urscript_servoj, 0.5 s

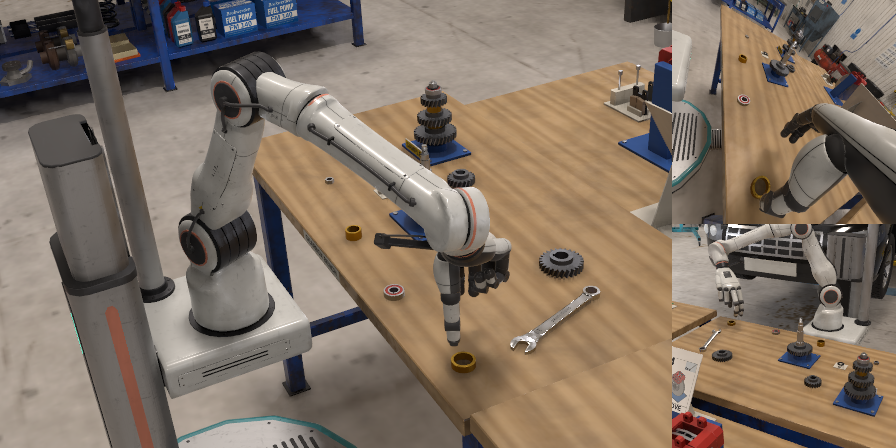R joints 66 19 92 0 106 -157, 357 -383 95, 0 1 -100, 64 77 1, 111, tips 21 1 177, 34 133 178, 9 133 178, -14 57 94, -30 56 85. Torso joints 380. Base. Camera -258 -1470 998, 31 81 -50, 91 -40 -10
servoj([1.1461, 0.3390, 1.6138, -0.0027, 1.8493, -2.7337])
rq_move(48)
set_thumb([0.021, 0.001, 0.177])
set_index([0.034, 0.133, 0.178])
set_middle([0.009, 0.133, 0.178])
set_ring([-0.014, 0.057, 0.094])
set_little([-0.030, 0.056, 0.085])
set_torso([0.380])
set_base([0.000, 0.000, 0.0000])

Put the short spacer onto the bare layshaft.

servoj([1.1846, 0.4203, 1.5644, -0.0132, 1.8247, -2.7723])
set_thumb([0.021, 0.000, 0.177])
set_middle([0.008, 0.133, 0.178])
set_ring([-0.014, 0.057, 0.093])
set_little([-0.030, 0.056, 0.084])
